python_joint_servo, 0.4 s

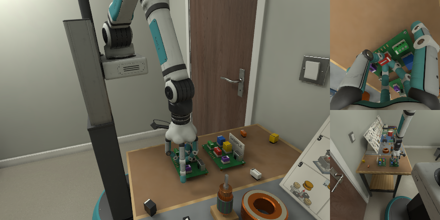R joints 78 51 105 0 25 -74, 159 -483 36, 0 2 -100, 100 -8 0, 11, tips 0 -15 145, 89 -29 145, 7 11 146, -7 11 145, -95 -31 143. Torso joints 830. Base. Camera -44 -975 458, 27 87 -40, 94 -33 -8
arm.servo_j([1.370, 0.882, 1.839, 0.007, 0.442, -1.291])
arm.gripper.move(0.011)
arm.move_thumb(0.000, -0.015, 0.145)
arm.move_index(0.089, -0.029, 0.145)
arm.move_middle(0.007, 0.011, 0.146)
arm.move_ring(-0.007, 0.011, 0.145)
arm.move_little(-0.095, -0.031, 0.143)
torso.move(0.830)
base.move(0.000, 0.000, 0.000)

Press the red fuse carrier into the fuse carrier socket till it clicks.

arm.servo_j([1.371, 0.873, 1.845, 0.008, 0.446, -1.293])
arm.move_thumb(0.001, 0.014, 0.123)
arm.move_middle(0.000, -0.015, 0.128)
arm.move_ring(-0.003, -0.011, 0.131)
arm.move_little(-0.100, -0.033, 0.139)
